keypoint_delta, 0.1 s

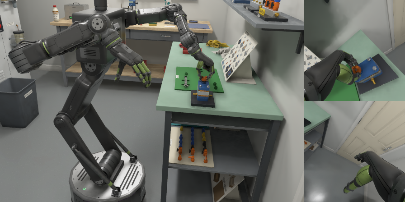R -62 351 868, 1 100 -1, 97 -1 -26, 96, tips 15 -12 123, 21 106 124, 4 106 125, -13 107 122, -28 104 102. L 295 501 1316, 1 100 1, -99 1 12, 21, tips 18 -26 124, 24 -63 125, 5 -62 125, -10 -43 56, -22 -42 51. Base. Camera 1489, 1 44 90, 100 -2 0

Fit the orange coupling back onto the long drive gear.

R500500500 L500498499514500499488501502t500497499i499502500m501501500r499500500l501501501 B500500500
